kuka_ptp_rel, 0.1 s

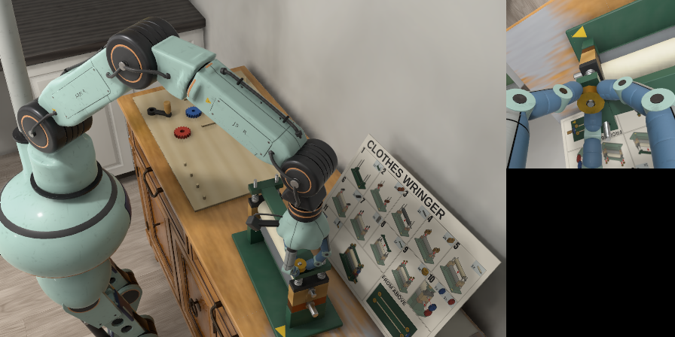R joints 58 41 71 4 66 -91, 330 -516 215, 0 0 -100, 85 53 0, 18, tips 0 -17 145, 15 6 145, -14 11 146. Torso joints 322. Base. Camera -50 -1070 1061, 33 67 -67, 90 -44 1

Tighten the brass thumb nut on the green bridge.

PTP_REL {A1 0.04, A2 -0.16, A3 0.32, A4 0.00, A5 -0.15, A6 12.60}
GRIP(3.4)
SET_index({index_x -0.9, index_y 1.3, index_z -0.8})
